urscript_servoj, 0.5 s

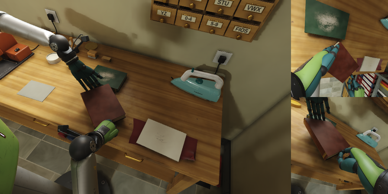R joints 40 21 -70 122 27 -74 42, 375 91 52, -3 15 -99, 72 69 8, 0, tips 33 78 95, 22 102 124, 5 40 64, -10 38 59, -22 37 54. L joints 86 103 -104 133 94 -43 123, 374 292 148, 33 -88 -34, -19 -41 89, 33, tips 56 -104 74, 27 -146 94, 4 -157 97, -18 -148 93, -40 -124 83. Camera 416 -225 696, 23 57 -79, 95 -31 6
servoj([0.7046, 0.3661, -1.2173, 2.1278, 0.4697, -1.2874, 0.7393]) # right
rq_move(255) # right
set_thumb([0.033, 0.078, 0.095]) # right
set_index([0.022, 0.102, 0.124]) # right
set_middle([0.005, 0.040, 0.064]) # right
set_ring([-0.010, 0.038, 0.059]) # right
set_little([-0.022, 0.037, 0.054]) # right
servoj([1.5080, 1.7904, -1.8076, 2.3290, 1.6445, -0.7533, 2.1468]) # left
rq_move(167) # left
set_thumb([0.056, -0.104, 0.074]) # left
set_index([0.027, -0.146, 0.094]) # left
set_middle([0.004, -0.157, 0.097]) # left
set_ring([-0.018, -0.148, 0.093]) # left
set_little([-0.040, -0.124, 0.083]) # left

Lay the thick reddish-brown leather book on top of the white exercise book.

servoj([0.7255, 0.3928, -1.2030, 2.1172, 0.5352, -1.2330, 0.6824]) # right
rq_move(254) # right
set_index([0.042, 0.123, 0.113]) # right
set_ring([-0.010, 0.038, 0.058]) # right
set_little([-0.021, 0.038, 0.054]) # right
servoj([1.5031, 1.7396, -1.8152, 2.3342, 1.6329, -0.6985, 2.2035]) # left
rq_move(210) # left
set_index([0.027, -0.139, 0.102]) # left
set_middle([0.005, -0.145, 0.111]) # left
set_ring([-0.017, -0.138, 0.105]) # left
set_little([-0.040, -0.119, 0.089]) # left
